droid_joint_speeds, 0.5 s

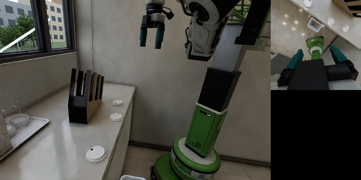R joints -32 106 58 128 -123 -104 -102, 531 -134 489, 0 1 -100, -4 -100 -1, 94. Torso joints 555. Camera 979 326 512, -60 -71 -37, -78 61 9

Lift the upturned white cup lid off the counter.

[0.66, -0.10, 0.65, -0.03, 0.49, 0.35, -0.09, 0.00, 0.002]
